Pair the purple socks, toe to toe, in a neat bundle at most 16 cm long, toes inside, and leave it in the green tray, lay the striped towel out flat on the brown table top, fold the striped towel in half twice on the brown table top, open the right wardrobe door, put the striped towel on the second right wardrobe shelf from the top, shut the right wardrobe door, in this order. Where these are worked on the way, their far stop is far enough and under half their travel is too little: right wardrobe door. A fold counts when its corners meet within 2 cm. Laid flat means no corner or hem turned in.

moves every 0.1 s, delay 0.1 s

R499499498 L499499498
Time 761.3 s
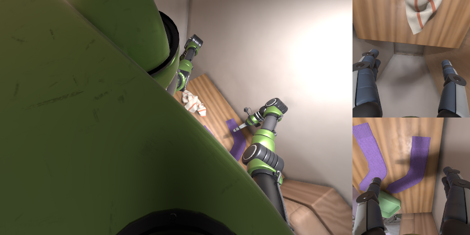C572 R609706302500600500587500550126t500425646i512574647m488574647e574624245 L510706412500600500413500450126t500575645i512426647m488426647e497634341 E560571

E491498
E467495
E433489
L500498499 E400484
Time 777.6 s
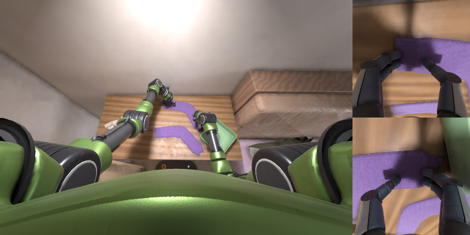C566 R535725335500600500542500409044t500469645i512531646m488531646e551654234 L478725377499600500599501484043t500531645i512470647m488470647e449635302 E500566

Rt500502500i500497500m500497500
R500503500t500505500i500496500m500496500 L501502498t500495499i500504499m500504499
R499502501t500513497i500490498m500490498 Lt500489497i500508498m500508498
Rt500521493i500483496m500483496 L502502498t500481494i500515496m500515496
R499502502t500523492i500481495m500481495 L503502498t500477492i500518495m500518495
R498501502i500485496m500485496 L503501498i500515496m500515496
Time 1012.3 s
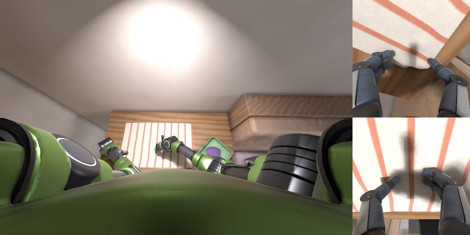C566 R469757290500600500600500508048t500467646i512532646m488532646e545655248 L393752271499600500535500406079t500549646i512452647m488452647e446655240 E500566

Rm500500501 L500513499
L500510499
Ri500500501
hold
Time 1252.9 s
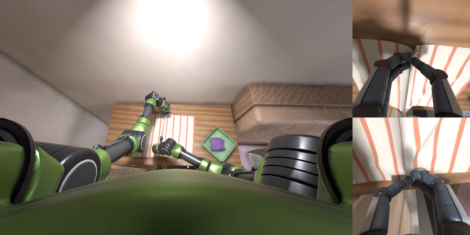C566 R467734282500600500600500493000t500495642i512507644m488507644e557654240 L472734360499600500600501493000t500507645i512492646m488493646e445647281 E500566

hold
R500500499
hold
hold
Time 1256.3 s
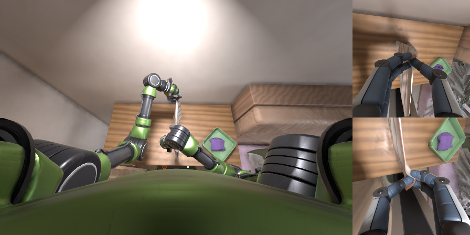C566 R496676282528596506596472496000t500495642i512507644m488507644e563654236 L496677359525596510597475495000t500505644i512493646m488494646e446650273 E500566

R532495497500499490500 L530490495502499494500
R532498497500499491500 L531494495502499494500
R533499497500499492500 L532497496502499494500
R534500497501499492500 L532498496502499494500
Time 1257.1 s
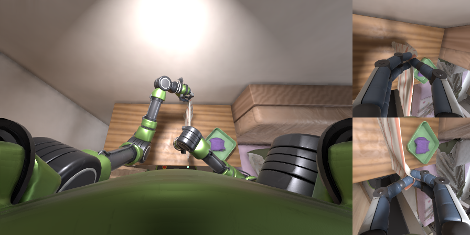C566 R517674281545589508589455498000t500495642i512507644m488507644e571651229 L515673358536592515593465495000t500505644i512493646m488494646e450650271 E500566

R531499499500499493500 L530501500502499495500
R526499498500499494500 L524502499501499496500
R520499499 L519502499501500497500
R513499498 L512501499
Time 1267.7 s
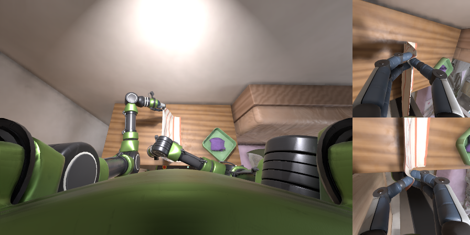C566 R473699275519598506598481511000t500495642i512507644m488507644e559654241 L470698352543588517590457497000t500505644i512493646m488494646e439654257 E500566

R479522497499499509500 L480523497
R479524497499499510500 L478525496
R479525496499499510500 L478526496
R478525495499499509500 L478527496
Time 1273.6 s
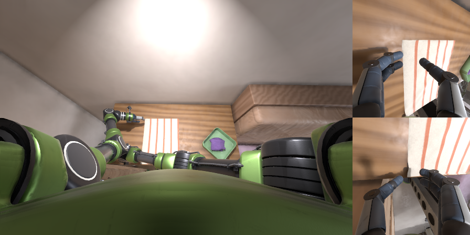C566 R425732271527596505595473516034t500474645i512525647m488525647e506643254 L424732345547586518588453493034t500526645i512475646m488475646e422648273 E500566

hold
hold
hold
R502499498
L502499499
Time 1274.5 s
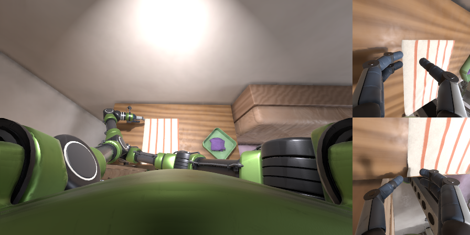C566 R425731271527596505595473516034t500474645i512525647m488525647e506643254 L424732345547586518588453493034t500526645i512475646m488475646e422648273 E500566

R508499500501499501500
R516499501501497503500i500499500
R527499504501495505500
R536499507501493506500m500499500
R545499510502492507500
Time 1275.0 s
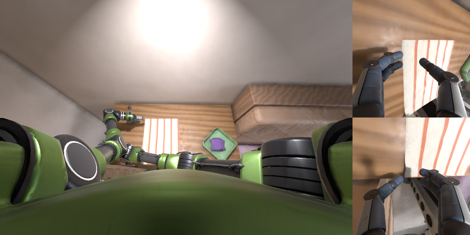C566 R429731271524597506595475518034t500474645i512525647m488525647e512646253 L424732345547586518588453493034t500526645i512475646m488475646e423648273 E500566

R549499513502490508500t500501500i500499500 L501498499
R549499515502489509500 L501497500501502502500
R548499517502488509500 L501496500503505504500
R544499519503487506500 L502494501505509506500
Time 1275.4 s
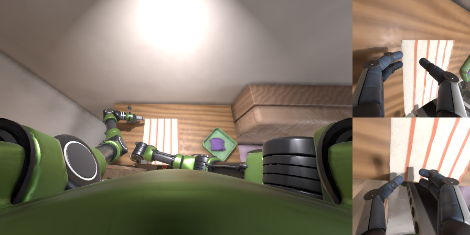C566 R442731275515598509595483527032t500475645i512524647m488524647e530652250 L424732345547586518588453492034t500526645i512475646m488475646e422649273 E500566

R541498521503485502500 L503492500507512508500
R538498525504483499500 L504490501509514511500
R536497529504482498500 L506490500510517512500
R535496532505482498500 L506490501511518514500
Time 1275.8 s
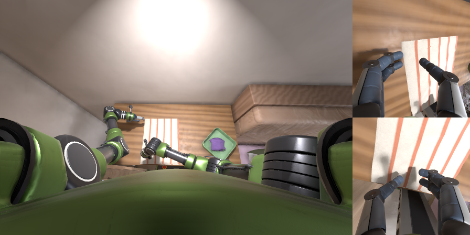C566 R455731282509599514590486541032t500475645i512524647m488524647e543654247 L424730345542589519590461480034t500526645i512475646m488475646e424649271 E500566

R532494533505482498500 L506491501511519514500
R531494533505482497500 L507492501511519514500
R530493535505482497500 L507493502512518514500t500499500
R529494536505482497500 L507494501512518514500i500501500m500501500
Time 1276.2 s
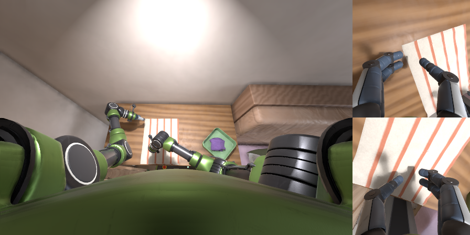C566 R465729292507598521580482557032t500475645i512524647m488524647e547655246 L425727346533592522588479458034t500526645i512475646m488475646e428651268 E500566

R529494537505482497500 L506494501512519514500
R528495539505482497500 L506495500511519514500
R527494540505482497500t500501500i500499500m500499500 L507496500511519514500m500499500
R527494540504482497500 L507497501509519514500m500500501
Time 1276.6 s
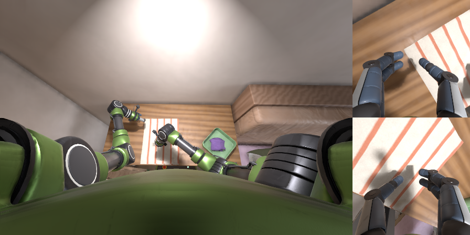C566 R474728304505596527567477571032t500475645i512524647m488524647e548655247 L427726347524593528580498440032t500525645i512476646m488476646e432652264 E500566

R527494539504482497500 L508498501508520514500
R525495538504482497500 L508499501507520514500m500501500
R523496538505482497500 L508500501506521514500
R521498537505483496500 L508501500506521514500
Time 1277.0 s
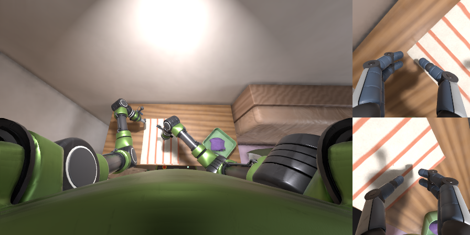C566 R482726317502595532551472581030t500476645i512523647m488523647e546655249 L429725347516593533564515425032t500525645i512476646m488476647e434653262 E500566

R520500536504483494500 L508501500505521514500
R519502535504483493500 L508502500505521514500i500501500
R518503536504483492500 L508503501505521515500
R517504534504483492500 L508504500506521515500
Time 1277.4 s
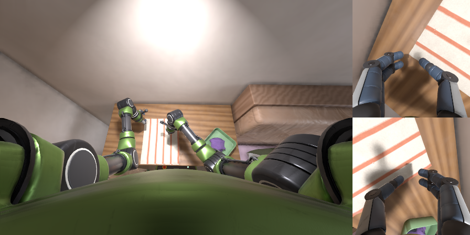C566 R488726329500593536534466588030t500476645i512523647m488523647e543654254 L431726348510593535543528414032t500525645i512476646m488477646e436653260 E500566

R516505533504484492500 L508506500506520514500t500499500
R514505530503484493500 L508506499505519513500
R513505528503486494500 L507505500505518512500
R510504523503488495500 L506504499504515511500
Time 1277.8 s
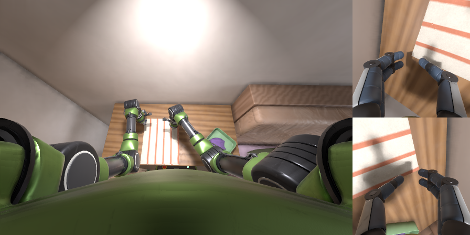C566 R493728339501592540514460591030t500476645i512523647m488523647e540653261 L433728348504592539518538409031t500524645i512477646m488477646e438654257 E500566

R508504518502491496500 L505503499503512509500
R505502511501494497500
hold
R501499502
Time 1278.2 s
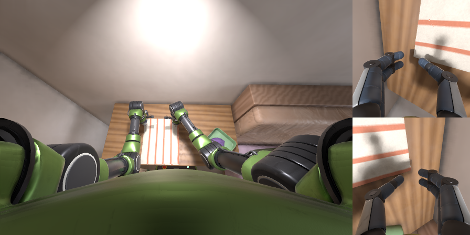C566 R495729346500591542502458591030t500476645i512523647m488523647e538651266 L435729348501591542500542409030t500524645i512477646m488477646e439654256 E500566

hold
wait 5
R500500499 L500500500
hold
hold
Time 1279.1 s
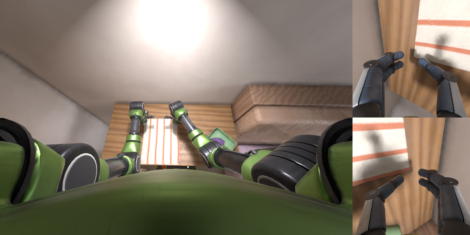C566 R495729347501591542501458591030t500476645i512523647m488523647e537651266 L435729348500591542499542409030t500524645i512477646m488477646e439654256 E500566

hold
hold
B494500500
B483500500
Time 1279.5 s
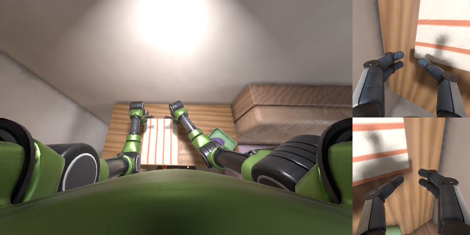C566 R495729347501591542501458591030t500476645i512523647m488523647e537651266 L435729348500591542499542409030t500524645i512477646m488477646e439654256 E500566

R500498498501500500500 B470501500
B459501500
B449501500
B442501500
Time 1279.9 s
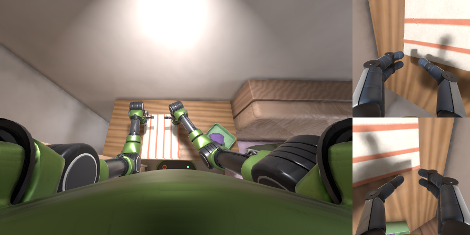C567 R495729345501591542501458591030t500476645i512523647m488523647e538651266 L435729346500591542499542409030t500524645i512477646m488477646e439654256 E500566

B437501499
B435501499
B434501500
B437501500
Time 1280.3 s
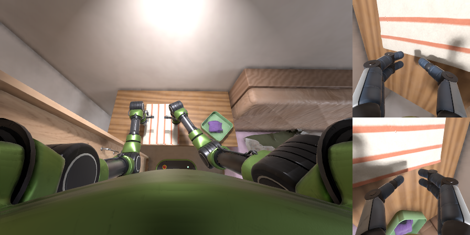C566 R495729347501590543501457590030t500476645i512523647m488523647e537651270 L435729348500591542499542409030t500524645i512477646m488477646e439654259 E500566

B441501500
B448501500
B456501500
B467501499
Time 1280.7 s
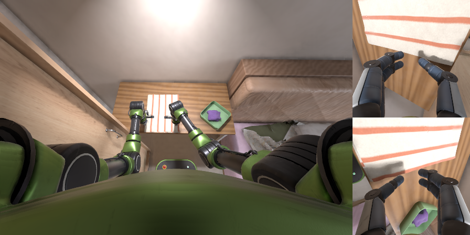C566 R495729348501590543501457590030t500476645i512523647m488523647e537651271 L435729349500590543499543410030t500524645i512477646m488477646e439654260 E500566

B480500499
B492500500
hold
hold
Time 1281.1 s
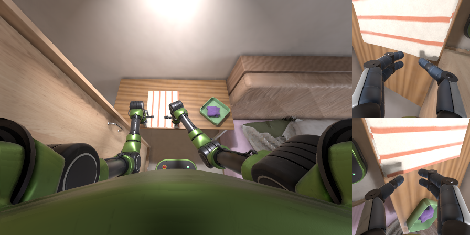C566 R495729348501590543501457590030t500476645i512523647m488523647e537651268 L435729349500590543499543410030t500524645i512477646m488477646e439654258 E500566

hold
hold
hold
hold
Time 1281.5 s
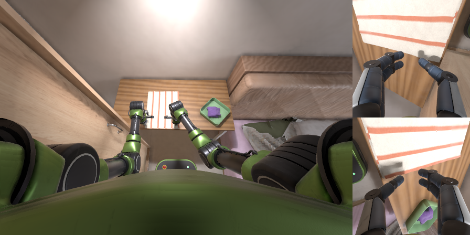C566 R495729347501591542501458591030t500476645i512523647m488523647e537651266 L435729348500591542499542409030t500524645i512477646m488477646e439654255 E500566

hold
hold
hold
hold
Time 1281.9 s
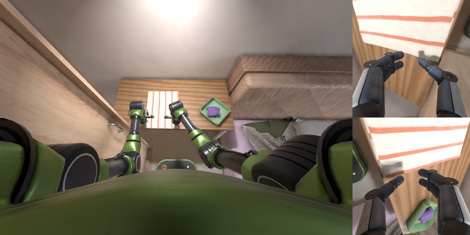C566 R495729347501591542501458591030t500476645i512523647m488523647e537651267 L435729348500591542499542409030t500524645i512477646m488477646e439654256 E500566

hold
hold
R500507500 L501507500
R499515502 L501516503
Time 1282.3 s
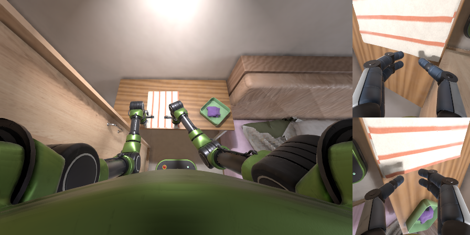C566 R495729347501590543501457590030t500476645i512523647m488523647e537651266 L435729348500591542499542409030t500524645i512477646m488477646e439654256 E500566

R499522504 L500522506
R499524505 L500524507
R498525505500500501500 L499524507
R497525505 L500523506
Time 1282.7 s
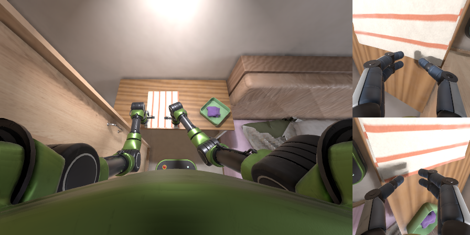C566 R495736348501591542501457591030t500476645i512523647m488523647e536650269 L435736350500591542499542409030t500524645i512477646m488477646e439654259 E500566

R498522503 L500520503
R499516502 L501516501
R500513500 L501513500
R501510499 L501511499
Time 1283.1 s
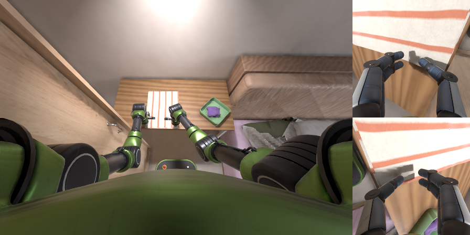C566 R494743350500591542501458591030t500476645i512523647m488523647e534648273 L435742351500591542499542409030t500524645i512477646m488477646e439653263 E500566

hold
hold
hold
hold
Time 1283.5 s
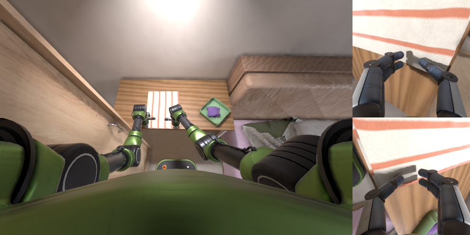C566 R494745350500591543501457591030t500476645i512523647m488523647e533648275 L435745351500591542499542409030t500524645i512477646m488477646e439653264 E500566

hold
R501500499 L500500499
hold
R501501500 L500501500
R500501500
R500501500 L501501500
R500501500
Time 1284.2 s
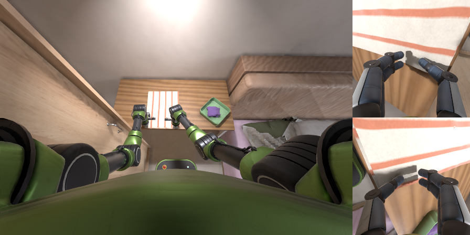C566 R494745350500591542501458591030t500476645i512523647m488523647e533648275 L435745352500591542499542409030t500524645i512477646m488477646e439652265 E500566

L501501500
R501501500
hold
hold
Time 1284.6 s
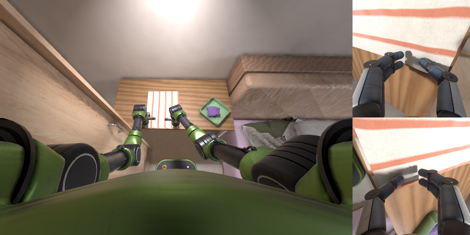C566 R494746350500591542501458591030t500476645i512523647m488523647e532647275 L435746352500591542499542409030t500524645i512477646m488477646e439652265 E500566

hold
R500500499 L500500499
R500500497 L500500497
R500500494t500499500 L500501494
R500501492 L501501492
R501502491 L501501491t500501500
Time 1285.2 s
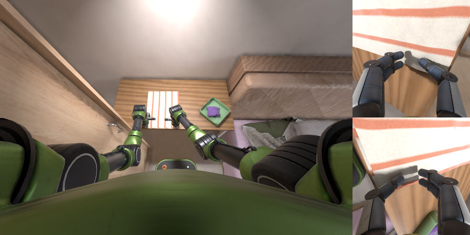C566 R494746349500591542501458591029t500477645i512523647m488523647e532648275 L435746351500591542499542409030t500523645i512477646m488477646e439652265 E500566

R501502491t500498501 L501501491
R501503491 L500501491
R501503491t500497501 L500502491
R500503491t500495502 L500503491t500503501
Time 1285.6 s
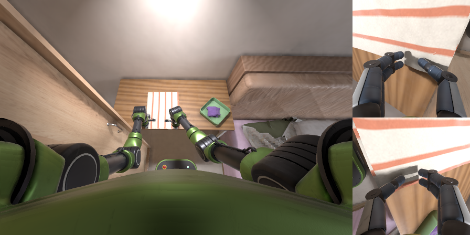C566 R494746347500590543501457590027t500479645i512523647m488523647e533648273 L435746349500591542499542409028t500522645i512477646m488477646e439653263 E500566

R500503490 L500503491t500504501
R500503490t500493502 L500503491t500505502
R501504490t500491502 L500503491t500507502
R501504489t500490502 L500503490
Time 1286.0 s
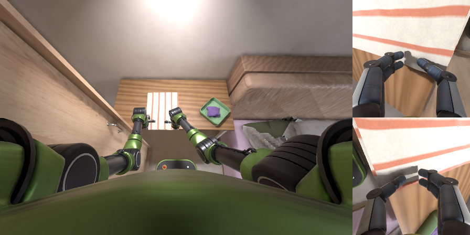C566 R494747345500590543501457590025t500480645i512523647m488523647e534649272 L435747347500591543499543409026t500520644i512477646m488477646e439653261 E500566

R502504489t500489502 L500504490t500509502
R502504490t500488503 L500504490t500510502
R502504492t500487503 L501504492t500511503
Rt500486503 Lt500512503
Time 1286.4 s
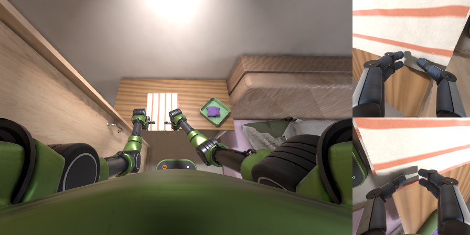C566 R494747343500590543501457590025t500481644i512523647m488523647e535650270 L435747345500590543499543410026t500519644i512477646m488477646e439654258 E500566

Rt500485503 Lt500513503
Rt500484503 Lt500514503
Rt500483503 Lt500515504
Rt500483503 Lt500516504
Rt500483503 L500504496t500517504
R502505495t500482503 L500504495
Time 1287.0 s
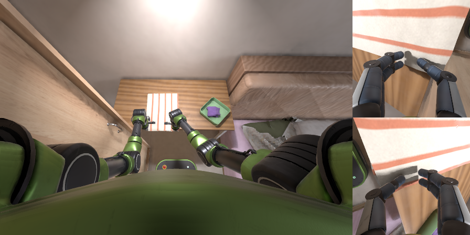C566 R494747343500590543501457590027t500479644i512523647m488523647e535650269 L435747344500590543499543410027t500521645i512477646m488477646e439654258 E500566

R502505493 L500504493t500517503
R502505492t500482504 L500505492t500517503
R501505490t500482504 L500505492t500518503
R501505490t500481504 L500505491
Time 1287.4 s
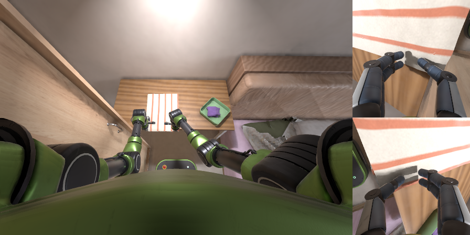C566 R494746342500590543501457590028t500478645i512523647m488523647e535650268 L435746344500590543499543410028t500522645i512477646m488477646e439654257 E500566

R502505490 L500505491t500518503
Lt500518503
R502506493 L500505494t500518503
Rt500482502
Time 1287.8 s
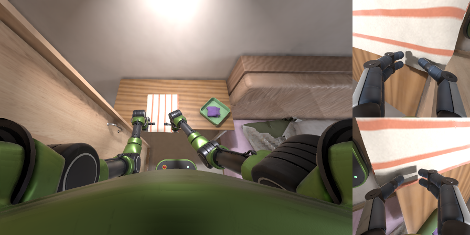C566 R493746341500590543501457590030t500476646i512523647m488523647e536651267 L435746342500590543499543410029t500523645i512477646m488477646e439654256 E500566

Lt500518503
hold
Lt500518502
Lt500518502
Lt500518502
R502504496 L500504496
R502498496 L500497497
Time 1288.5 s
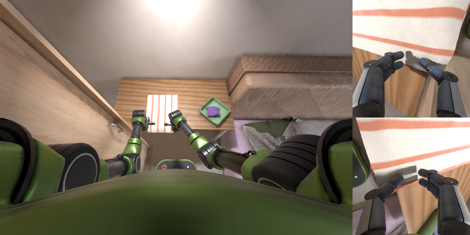C566 R493746340500590543501457590030t500475645i512523647m488523647e536651267 L435746342500590543499543410031t500525645i512477646m488477646e439654255 E500566

R502492495502500499500t500480502i500503500m500503500 L500491496502500501500t500520502i500498500m500498500
R502489492507499499500 L500487492507500501500t500519502
R502489487512499499500t500482500i500506500m500506500 L500487485513500500500t500517500i500494500m500495500
R503490478517499499500t500489499 L499487475518500500500t500510499
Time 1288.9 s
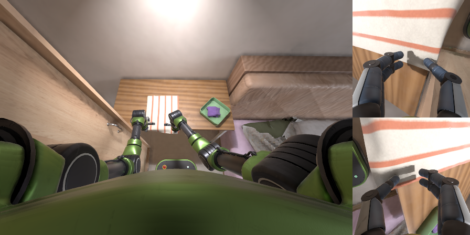C566 R494744339500590544501456590044t500463647i512525647m488525647e538652263 L435744341500590544499544410045t500538647i512476646m488475646e440654252 E500566

R503491471521500499500t500503499i500507500m500506500 L498489468522500500500t500500499i500493500m500493500
R503494466523500500500t500511499 L499492464523500500500t500490499
R502499466523500500500t500499499m500504500 L500498464523500500500t500501499
R501505466523500500500t500498499i500504500m500505500 L500505464523500500500t500501499i500496500m500495500
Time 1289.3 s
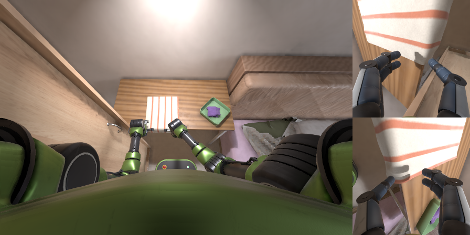C566 R495741332501579561500439579055t500458646i512531647m488531647e545654250 L434740333500579561499561421057t500544646i512469646m488469646e441654233 E500566

R501510469522499500500t500501500i500506500m500506500 L500511465523500500500t500498499i500494500m500494500
R500515474521499501500t500504500 L500516471522500500500
R500518481519499501500 L500519479519500501500
R499521490515499501500 L501521489515500501500t500498500
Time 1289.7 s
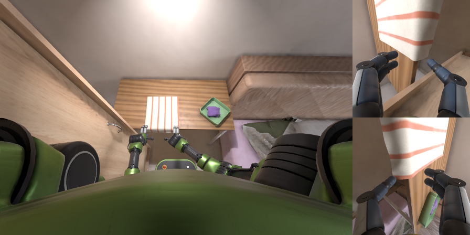C566 R495743323502563578499422563060t500459646i512536647m488536647e553655242 L434743324501562578499578438060t500541645i512464646m488464646e444651217 E500566

R499521496510499501500 L501520495511500501500
R499515500 L500514499
R500509500 L500508500
hold
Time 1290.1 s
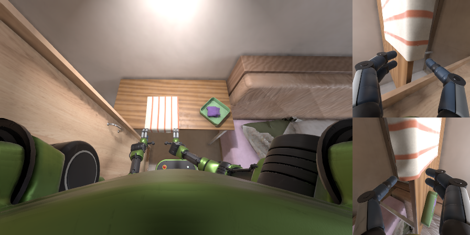C566 R494749321500551586500414551060t500460646i512538647m488537647e552655243 L434748321500551586499586449060t500539645i512463646m488463646e444650216 E500566

hold
hold
hold
hold
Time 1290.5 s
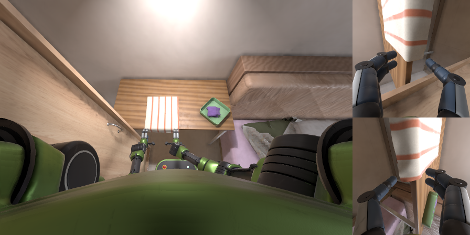C566 R495750321500551586500414551060t500460646i512538647m488537647e552655243 L434749321500550587499587450060t500539645i512462646m488463646e444651217 E500566

hold
hold
hold
hold
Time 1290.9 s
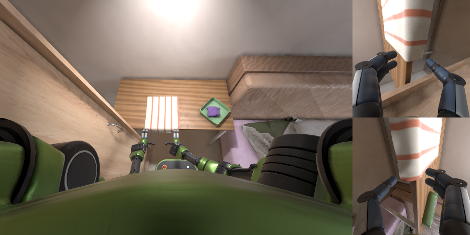C566 R495750321500551586500414551060t500460646i512538647m488537647e552655243 L434749321500550587499586450060t500539645i512462646m488463646e444651217 E500566

hold
hold
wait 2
R500502500502500500500t500498500i500502500m500503500 L500503500501500499500t500502500i500497500m500497500
R500504500503500500500t500496500i500504500m500505500 L500506500503500499500t500504500i500495500m500495500
